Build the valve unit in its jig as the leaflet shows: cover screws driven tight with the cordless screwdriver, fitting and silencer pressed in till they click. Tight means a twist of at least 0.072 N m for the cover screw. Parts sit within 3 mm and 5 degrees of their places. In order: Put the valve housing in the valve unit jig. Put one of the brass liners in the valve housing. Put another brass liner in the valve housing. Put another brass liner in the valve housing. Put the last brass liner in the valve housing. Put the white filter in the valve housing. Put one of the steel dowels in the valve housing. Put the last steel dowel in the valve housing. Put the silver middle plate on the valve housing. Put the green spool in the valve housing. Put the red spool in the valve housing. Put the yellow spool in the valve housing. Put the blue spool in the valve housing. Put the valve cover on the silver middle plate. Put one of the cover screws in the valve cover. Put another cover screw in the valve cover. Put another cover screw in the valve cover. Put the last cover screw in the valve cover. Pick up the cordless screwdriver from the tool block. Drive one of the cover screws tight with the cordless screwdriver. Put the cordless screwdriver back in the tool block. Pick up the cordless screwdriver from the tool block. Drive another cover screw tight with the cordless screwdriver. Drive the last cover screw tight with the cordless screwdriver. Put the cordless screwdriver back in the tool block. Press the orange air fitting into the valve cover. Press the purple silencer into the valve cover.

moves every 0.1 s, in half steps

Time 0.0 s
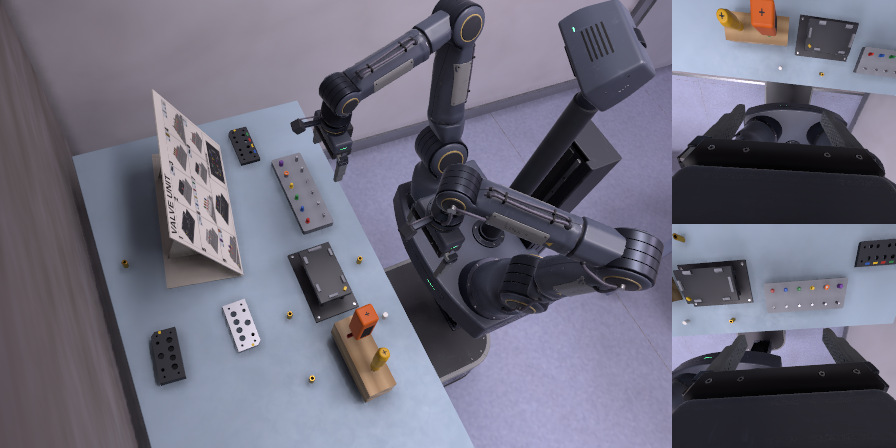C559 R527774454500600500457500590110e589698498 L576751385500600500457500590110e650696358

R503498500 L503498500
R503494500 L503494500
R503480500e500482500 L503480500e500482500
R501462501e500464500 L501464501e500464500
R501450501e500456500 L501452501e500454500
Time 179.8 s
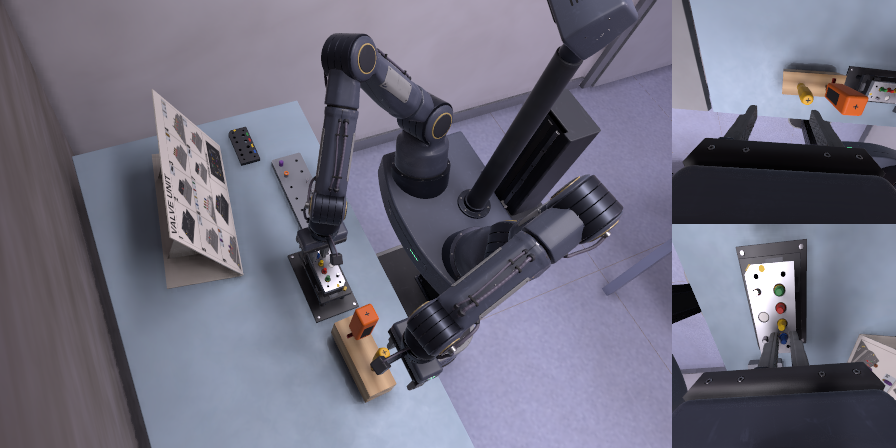C559 R526811406500600500409500459015e531701466 L565767328500600500458500591076e624680371

R502482504500500500504
R499464510500504500500
R495454517499510501500
R490464526499522501500
R489482533500532500506
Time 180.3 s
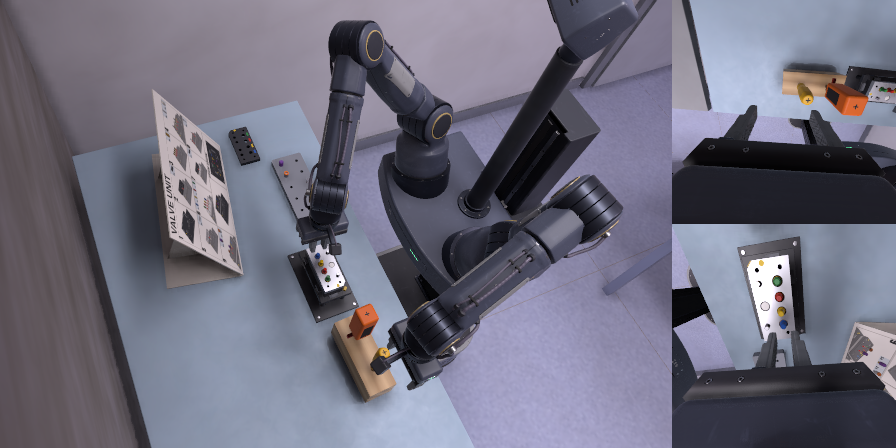C559 R524803410500600499406499467019e534697472 L565767328500600500458500591076e624680371

R486494536501536499500
R486496539500538500503
R485498540500540500500
R484496542500540500504
R484496542500538500500
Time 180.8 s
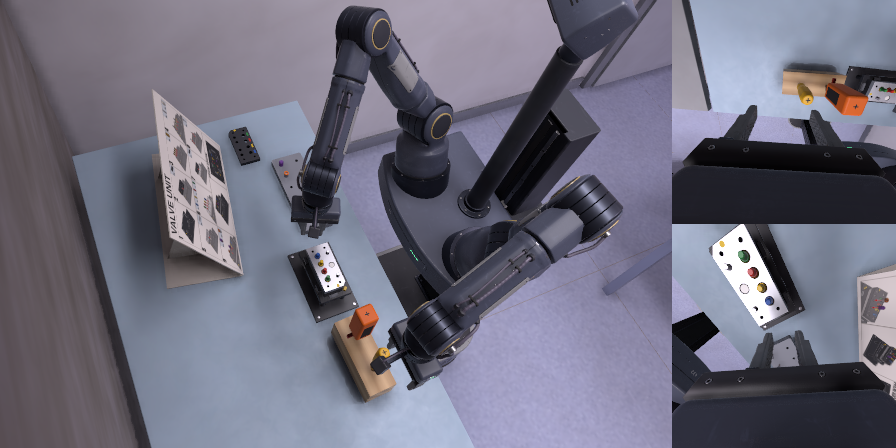C559 R520802420500600500400500502030e537693478 L565767328500600500458500591076e624680371

R485494540500538500503
R485496540500538500500
R484496542500538500503
R482496541501538501500
R485496540501538501504
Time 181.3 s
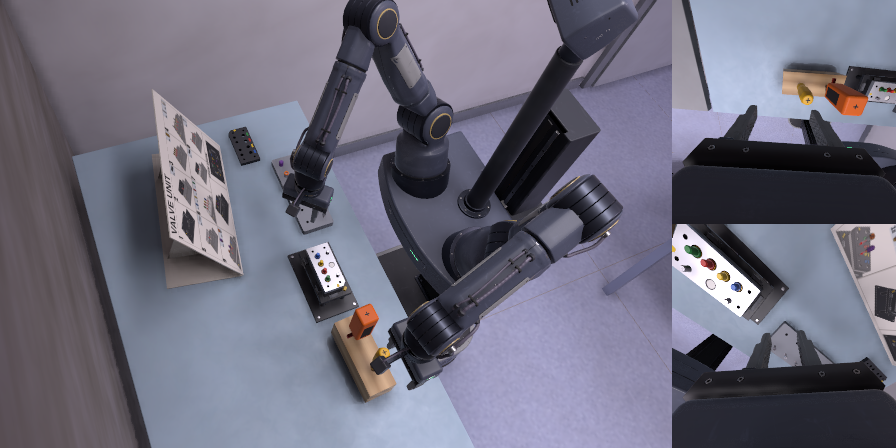C559 R515801430500600500407500536036e541691484 L565767328500600500458500591076e624680371

R485498540500538500500
R482500541500538500503
R481500542500538500500
R482500541500538500503
R481502542500538500500
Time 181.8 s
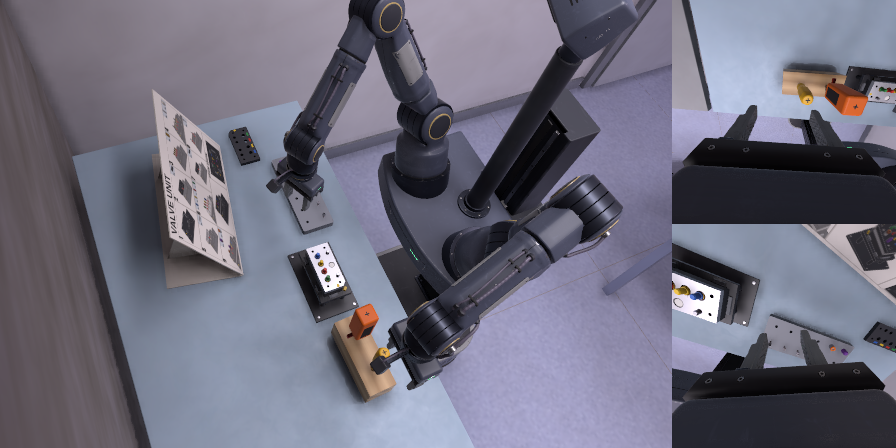C559 R511801441500600500425500567046e543689488 L565767328500600500458500591076e624680371

R478502542500538500503
R477502544500538500500
R475502545500538500504
R477502546500538500500
R478504545500538500503
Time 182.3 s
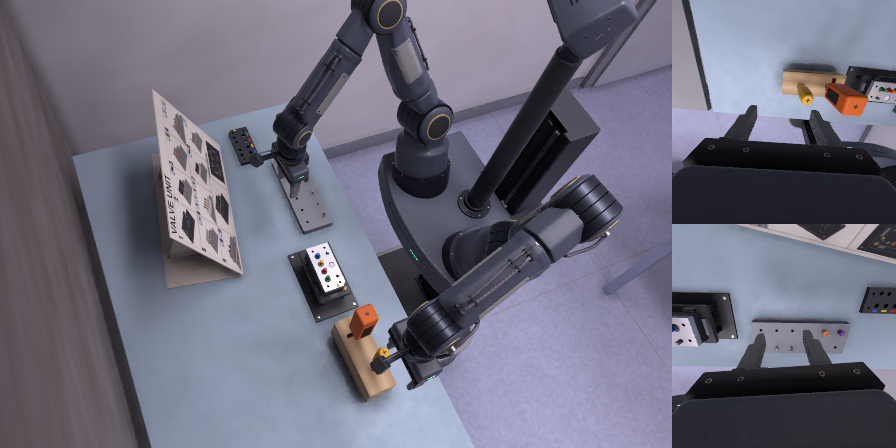C559 R504802452500600500453500588053e544689492 L565767328500600500458500591076e624680371

R478504542500538500500
R476502541500538503503
R478502542500538503500
R477500544500538500504
R477502544500538500500
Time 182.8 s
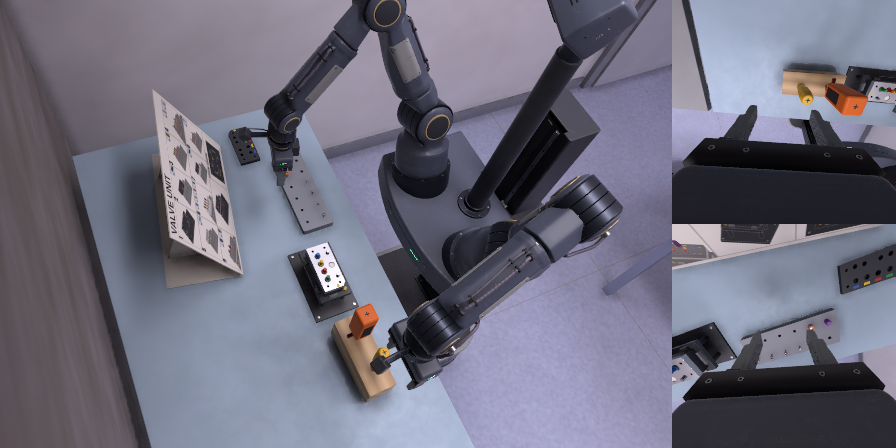C559 R497803463499600500487500599063e544689494 L565767328500600500458500591076e624680371

R477504544500538500503
R478506542500538500500
R478506542500538500503
R477506544500540500500
R477506544500538500500
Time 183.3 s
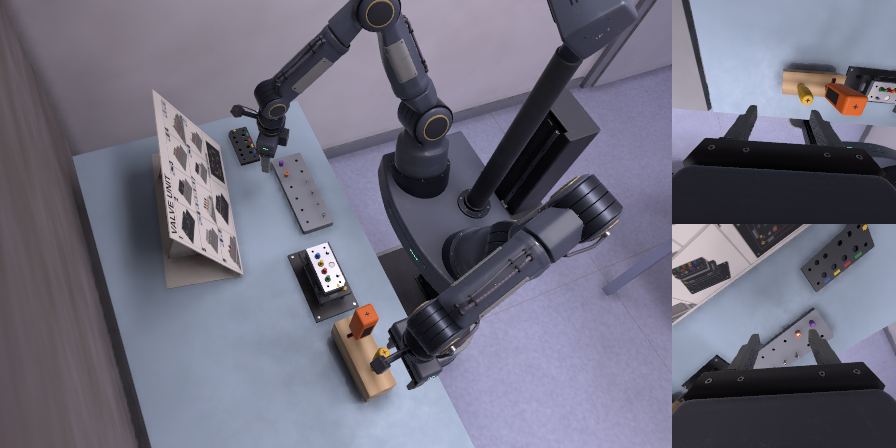C559 R491804474500600500522500597069e542691496 L565767328500600500458500591076e624680371

R475508545500538500500
R472510545500538500504
R473512548500538500500
R473512548501538501500
R472514545501538501500
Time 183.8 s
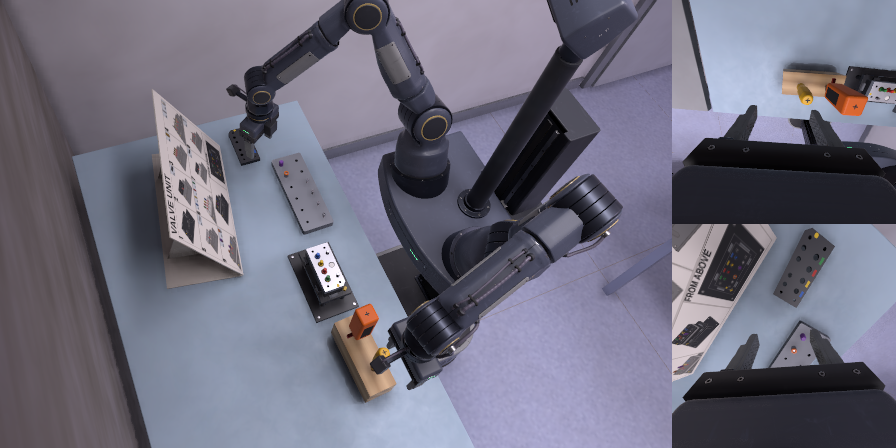C559 R483808486500600500555500584073e538694496 L565767328500600500458500591076e624680371

R472516542499538501504
R474516544499538501500
R474516547500540500500
R474516544500538500500
R475520539501536501500
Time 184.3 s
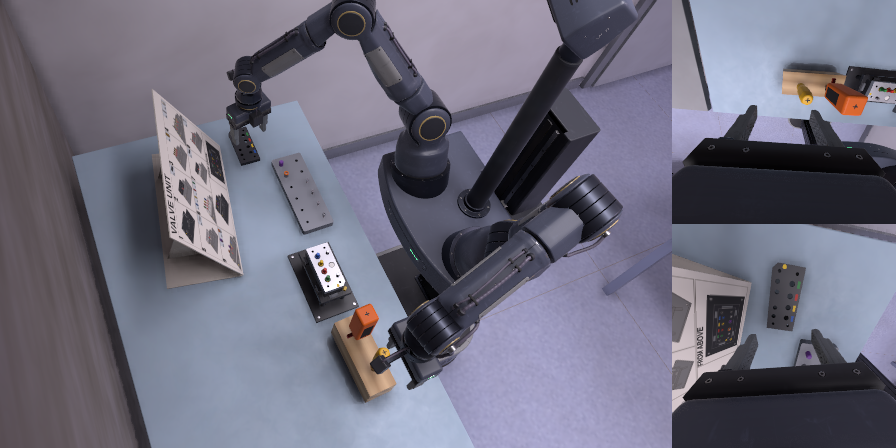C559 R475812498500600500581500559077e532699497 L565767328500600500458500591076e624680371

R479530532501532501500
R483540528500526500505
R491538519499516501500
R498528509499508501500
R503514503500504500500
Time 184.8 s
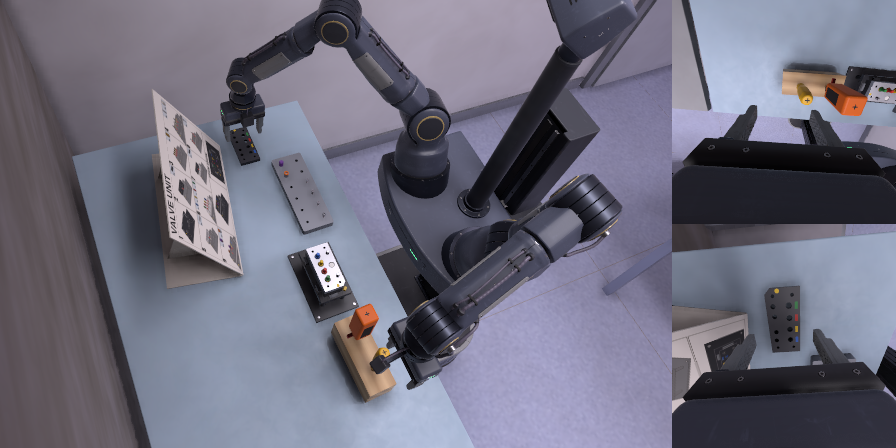C559 R471821504500600500591500542082e525705498 L565767328500600500458500591076e624680371

R503504500501502501497
hold
hold
R501498501500500500507
hold
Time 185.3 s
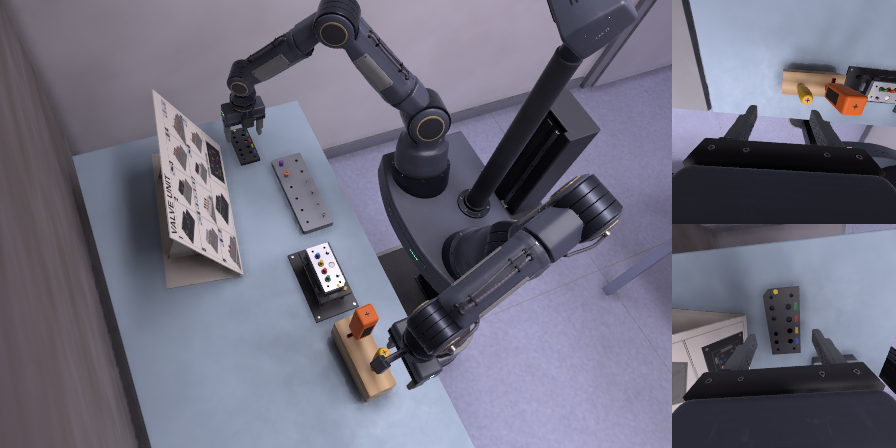C559 R471822504499600500591500541079e525706497 L565767328500600500458500591076e624680371

hold
R501498499
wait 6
R501506499
R501514499500500500503
R501526501e486518509
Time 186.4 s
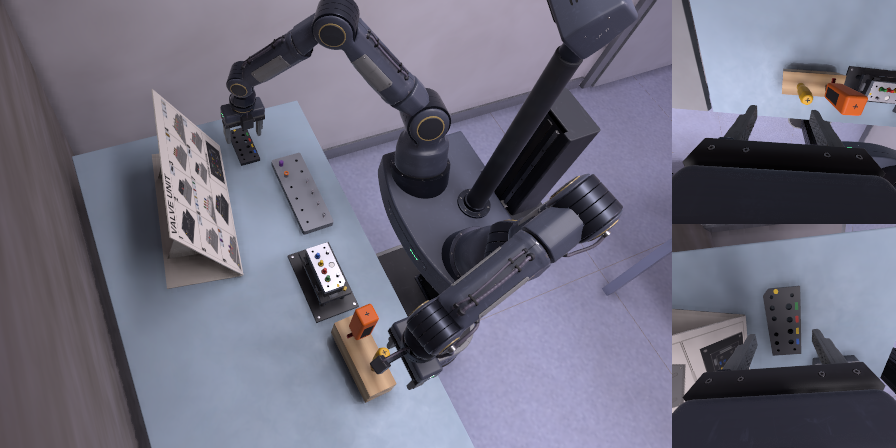C559 R471824504500600500591500541079e524707497 L565767328500600500458500591076e624680371

R500534503500500500495
R502538504
R502538504
R503530503
R504520501
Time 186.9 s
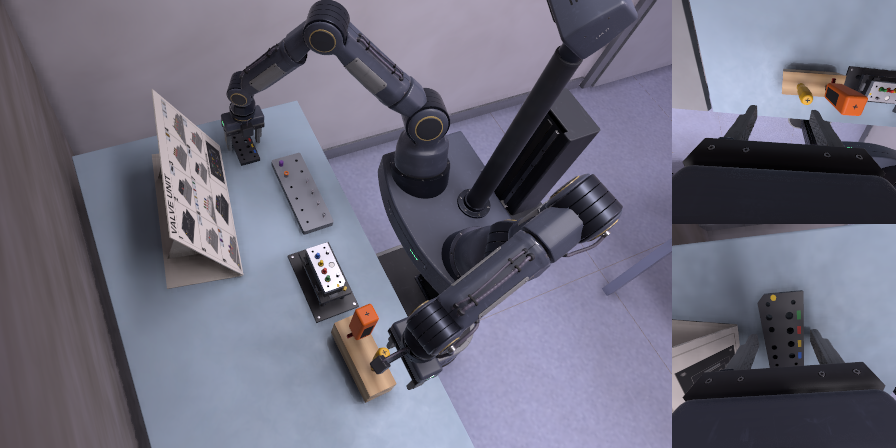C559 R471833505500600500591500541074e520713499 L565767328500600500458500591076e624680371

R503508500
hold
hold
R503498500500500500469
hold
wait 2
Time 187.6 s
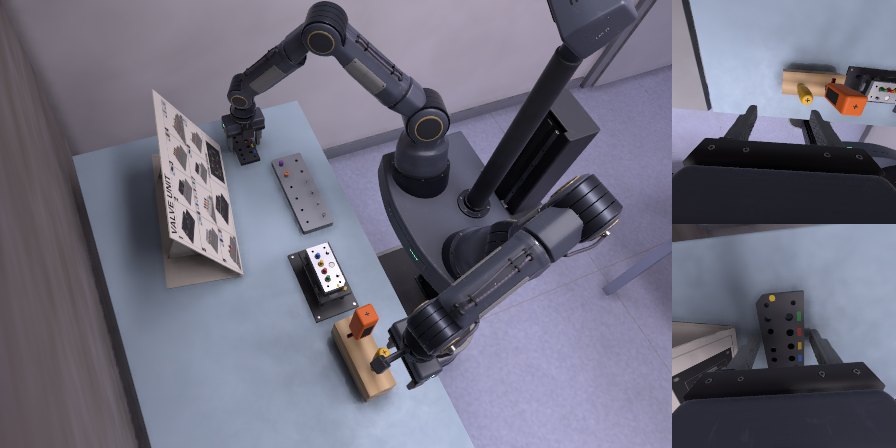C559 R471834505500600500591500541065e519713499 L565767328500600500458500591076e624680371

hold
hold
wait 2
R501490499
R501478499500498500500
R501458499500496500500
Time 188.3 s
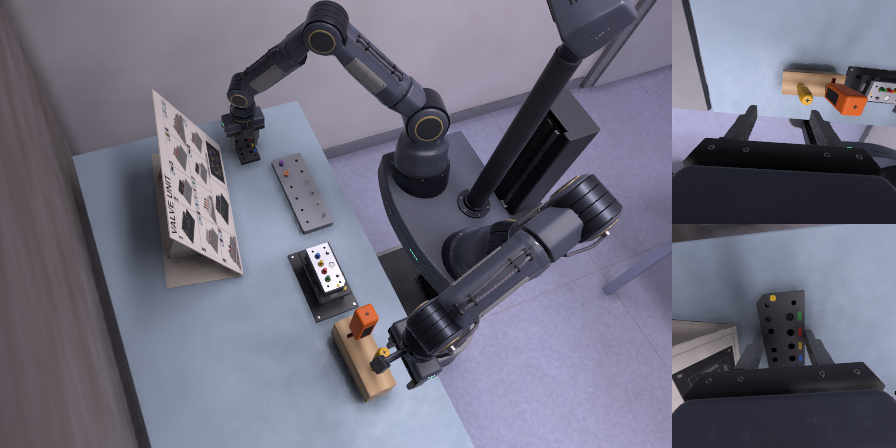C559 R471833504500600500591500541057e520712498 L565767328500600500458500591076e624680371

R503442497500494500500
R508434488500488500500
R515438478500480500500
R520454469500470500500
R522468466500464500500
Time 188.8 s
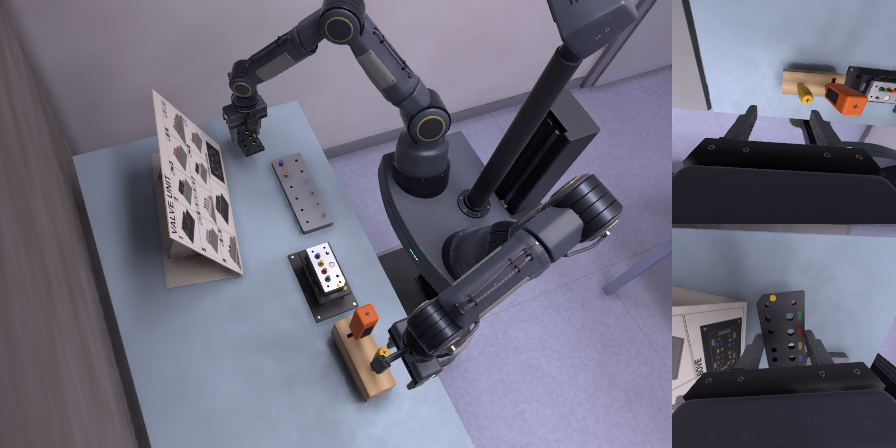C559 R474818500500600500584500554057e528703498 L565767328500600500458500591076e624680371

R524476465500462500500
R525478463500464500500
R526480462500464500500
R528480460499462499500
R528478460499462499500
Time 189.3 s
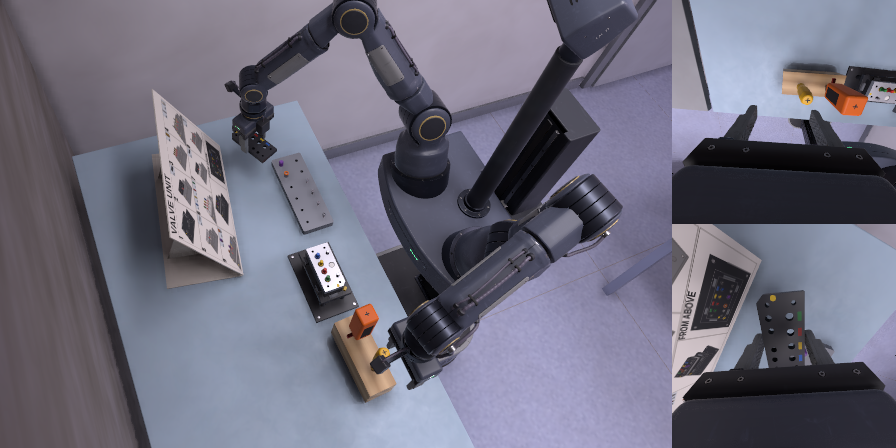C559 R480813491500600500561500580057e534697497 L565767328500600500458500591076e624680371

R526478462500462500500
R525478461500462500500
R526480459500462500500
R526482459500464500500
R526482459500464500500
